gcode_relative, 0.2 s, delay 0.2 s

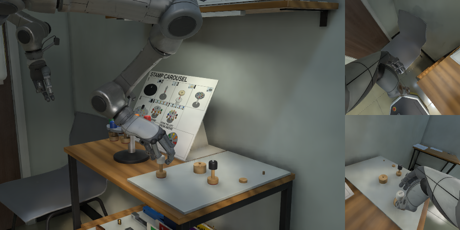R 507 -181 873, 39 6 -92, 26 -96 5, 42, tips 14 22 135, 26 80 136, 7 80 135, -11 44 71. L 392 375 1000, 9 -50 -86, -20 -86 47, 49, tips 13 -18 134, 26 -84 136, 7 -84 136, -11 -43 72. Base. Camera -112 -1048 1238, 59 77 -22, 79 -61 -1

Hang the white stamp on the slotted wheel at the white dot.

T1 G91 G1 X0.0 Y0.0 Z0.0 A0.0 B0.0 C0.0 S28.3
T1 M100 (thumb) 1.9 8.7 0.0
T1 M100 (index) 0.0 -8.1 0.0
T1 M100 (middle) 0.0 -6.6 -0.8
T2 G91 G1 X0.0 Y0.0 Z0.0 A0.0 B0.0 C0.0 S49.0
